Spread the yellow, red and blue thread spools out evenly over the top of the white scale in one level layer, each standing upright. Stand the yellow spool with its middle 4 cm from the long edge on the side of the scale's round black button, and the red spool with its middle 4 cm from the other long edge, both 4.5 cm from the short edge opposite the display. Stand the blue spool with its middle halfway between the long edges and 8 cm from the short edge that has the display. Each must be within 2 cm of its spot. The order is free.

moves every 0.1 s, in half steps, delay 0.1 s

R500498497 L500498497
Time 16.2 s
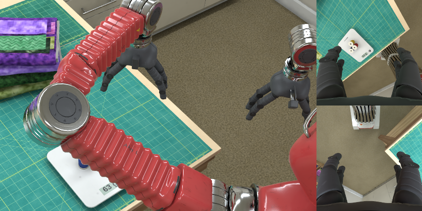C549 R598749471500600500400500508126t518426647i518574647m482574647r482426647e673720462 L504738477500600500600500492126t518574647i518426647m482426647r482574647e469686403

L492504491500502500500t500496500i500504500m500504500r500496500
L478514486500506500500t500493500i500508500m500508500r500492500
L461528474500510500500t500490500i500510500m500510500r500490500
L445540464500512500500t500490500i500510500m500510500r500490500
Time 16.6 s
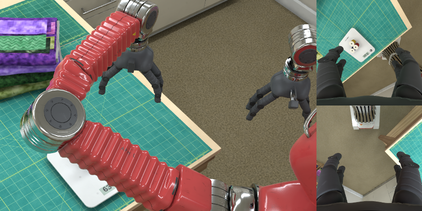C549 R598749470500600500400500508126t518426647i518574647m482574647r482426647e673720462 L500742474500600500599500488117t518567647i518434647m482434647r482566647e465692400

L448542464500512500500t500491500i500510500m500510500r500490500
L465532476500510500500t500493500i500510500m500510500r500490500
L476524484499506501500t500495500i500511500m500511500r500489500
L478520486499506501500t500495500i500511500m500511500r500489500
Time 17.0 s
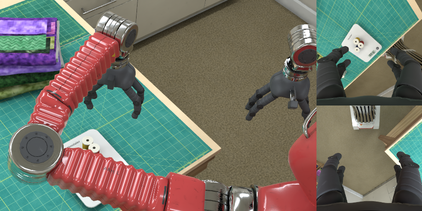C549 R598749470500600500400500508126t518426647i518574647m482574647r482426647e673720462 L492749469501600500598499481097t518557647i518445647m482445647r482555647e459706396

L480520486499506501500t500494500i500511500m500511500r500489500e493522484
R499496499 L478526483500508500500t500493500i500511500m500511500r500489500e505460459
R501496499 L469534477501508501500t500492500i500505500m500505500r500495500e512430441
L461544471501510501500t500491500i500505500m500505500r500495500e512448444
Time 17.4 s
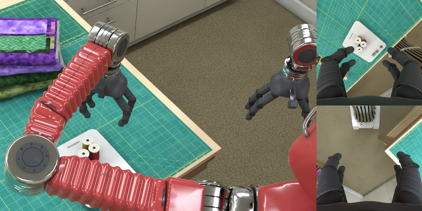C549 R598749471500600500400500508126t518426647i518574647m482574647r482426647e673720462 L487755466500600500597500476076t518549647i518458647m482458647r482542647e457710392

L455556471500512500500t500491500e509468452
L452566471500514500500t500499500i500509499m500509499r500491499
L454572470500516500500t500500499i500501500m500501500r500499500
L458574471500516500500t500498500
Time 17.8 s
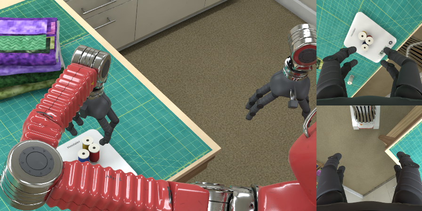C549 R598749471500600500400500508126t518426647i518574647m482574647r482426647e673720462 L478768460500600500594500467063t518542647i518464646m482464646r482536646e459701381

L465568476500514500500
L473554481500510500500t500497500
L485528490501506501500
hold
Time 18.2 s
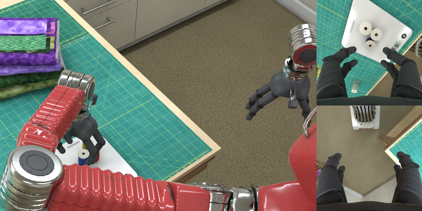C549 R598749471500600500400500508126t518426647i518574647m482574647r482426647e673720462 L471782455501600500591499458062t518539647i518461647m482461647r482539647e460701377

hold
L501498499
Lt500499500i500501500m500501500r500499500
L504502501t500496500i500504500m500504500r500496500
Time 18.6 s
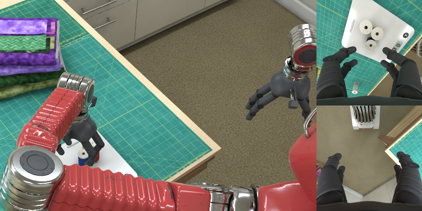C549 R598749471500600500400500508126t518426647i518574647m482574647r482426647e673720462 L471782455500600500591500458062t518539646i518461647m482461647r482539647e460700377

L508508506t500492500i500508500m500508500r500492500
L508522506t500490500i500510500m500510500r500490500
L504534501t500489500i500511500m500511500r500489500
L501536499t500489500i500512500m500512500r500488500
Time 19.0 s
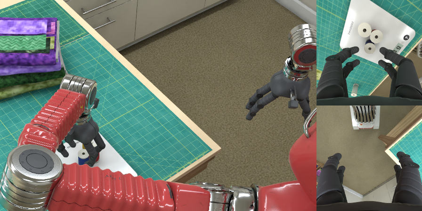C549 R598749471500600500400500508126t518426647i518574647m482574647r482426647e673720462 L472787456500600500591500458041t518528647i518471647m482471647r482529647e459702379

L500532497t500489500i500512500m500512500r500488500
L500518497t500498500i500503499m500503499r500497499
Lt500495498i500508497m500507497r500493497
Lt500492497i500512496m500511496r500489496
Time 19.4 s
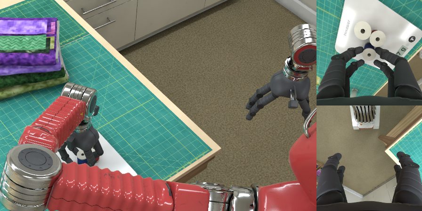C549 R598749471500600500400500508126t518426647i518574647m482574647r482426647e673720462 L472792456500600500591500458026t518521646i518479646m482480646r482520646e459703380

Lt500490497i500514496m500513496r500487496
Lt500490497i500514496m500510497r500490497
Lt500489497i500515495m500507498r500493498
L499492499t500488497i500516495
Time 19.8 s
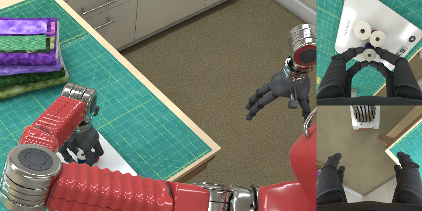C549 R598749471500600500400500508126t518426647i518574647m482574647r482426647e673720462 L472792456500600500591500458023t518519646i518481646m482492642r482508642e459703380

L497484497t500488496m500503499r500497499
L497470497m500503499r500497499
L497456497i500518494m500504499
L499462499
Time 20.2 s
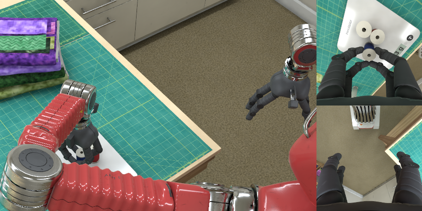C549 R598749471500600500400500508126t518426647i518574647m482574647r482426647e673720462 L472787456500600500591500458023t518519646i518480647m482493642r482507642e459702379

hold
L500496497
hold
hold
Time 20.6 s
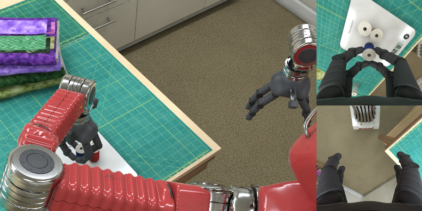C549 R598749471500600500400500508126t518426647i518574647m482574647r482426647e673720462 L472784456500600500591500458023t518519647i518480647m482494643r482507642e460701378

hold
hold
L499496499
hold
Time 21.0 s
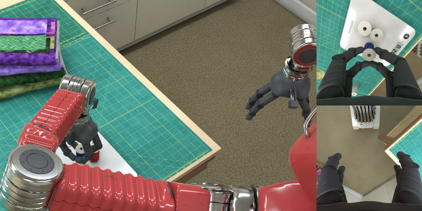C549 R598749471500600500400500508126t518426647i518574647m482574647r482426647e673720462 L472784456500600500591500458023t518519647i518480647m482494643r482507642e460701378

hold
hold
L509498489500492500500
L519498476500484500500
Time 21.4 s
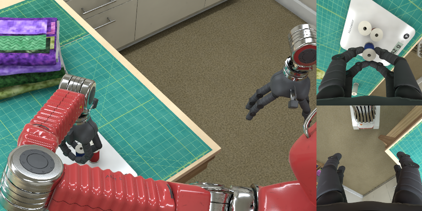C549 R598749471500600500400500508126t518426647i518574647m482574647r482426647e673720462 L472784455500600500591500459023t518519647i518480647m482494643r482507642e460701378

L538500471500474500500
L555504474500468500500
L551514484500470500500
L538520491500478500500
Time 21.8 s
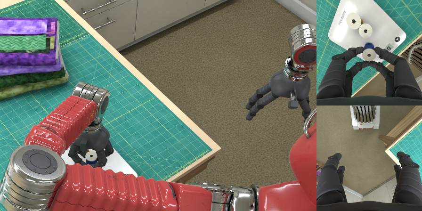C549 R598749470500600500400500508126t518426647i518574647m482574647r482426647e673720462 L481785450500600500597500477023t518519647i518480647m482494643r482507642e461697375

L521524496
L509522497
L500516497499500499500
L499510499
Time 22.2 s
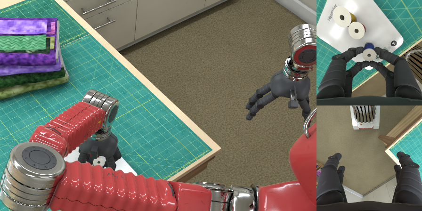C549 R598749471500600500400500508126t518426647i518574647m482574647r482426647e673720462 L484790449500600500599500484023t518519647i518480647m482494643r482507642e461698377

hold
hold
hold
L500498500t500494498i500509497m500502499r500498499
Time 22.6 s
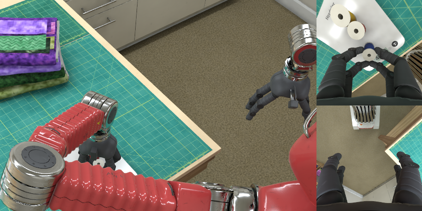C549 R598749471500600500400500508126t518426647i518574647m482574647r482426647e673720462 L484791449500600500599500484023t518519647i518480647m482494643r482507642e460699378

L500500500t500499500i500501500m500501500r500499500
Lt500501500i500499500m500499500r500501500
Lm500499500r500501500
Lt500501500i500499500m500499500r500501500
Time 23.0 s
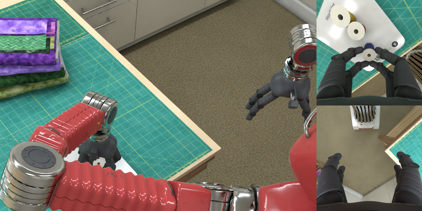C549 R598749471500600500400500508126t518426647i518574647m482574647r482426647e673720462 L484792449500600500599500484026t518520647i518479647m482493643r482508643e460699378

Lt500501500m500498500r500502500
L500496497t500505500i500495500m500494501r500506501
L500492497t500508500i500492500m500485503r500514503
L501484499t500510500i500490500m500481503r500518503
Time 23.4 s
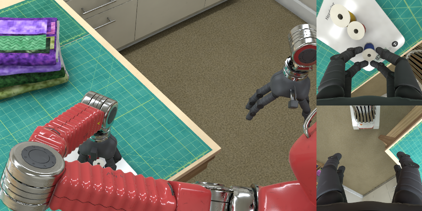C549 R598749471500600500400500508126t518426647i518574647m482574647r482426647e673720462 L484791449500600500599500484035t518525647i518475647m482487644r482514644e460699378

L500474500t500511500i500489500m500480503r500519503
L500464500t500511499i500489499m500482501r500517501
L499458501501498501500t500508500m500487501r500513501
L494462511500492500500t500503500i500496500m500492500r500508500
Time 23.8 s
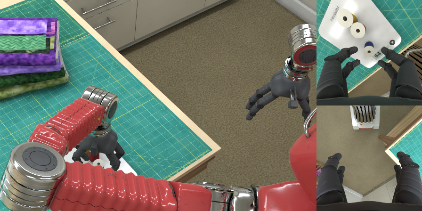C549 R598749471500600500400500508126t518426647i518574647m482574647r482426647e673720462 L484786449500600500599500484058t518537647i518463647m482467647r482533647e461698377

L490472524500486500500t500501500
L484484544500478500500
L480490556500470500500
L477496562500468500500
